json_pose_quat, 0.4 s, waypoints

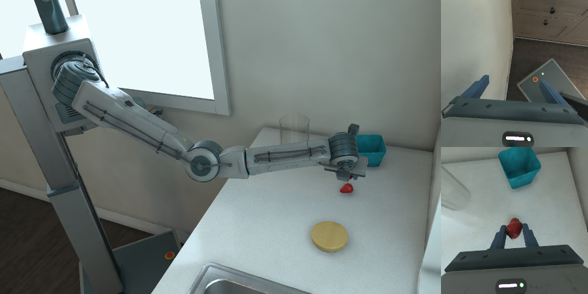R 746 -555 1009, 39 40 -83, 71 -70 0, 34. L 308 198 812, 35 -26 -90, -67 -74 -5, 110. Camera 171 -1330 1798, 21 79 -57, 94 -33 -12
{"right": {"position": [0.746, -0.555, 1.009], "rotation": [0.112, -0.882, -0.369, -0.269], "gripper": 0.034}, "left": {"position": [0.308, 0.198, 0.812], "rotation": [0.058, 0.909, -0.353, 0.214], "gripper": 0.110}}

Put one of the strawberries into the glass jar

{"right": {"position": [0.730, -0.498, 1.083], "rotation": [0.088, -0.915, -0.303, -0.250], "gripper": 0.033}, "left": {"position": [0.308, 0.198, 0.811], "rotation": [0.058, 0.909, -0.353, 0.215]}}
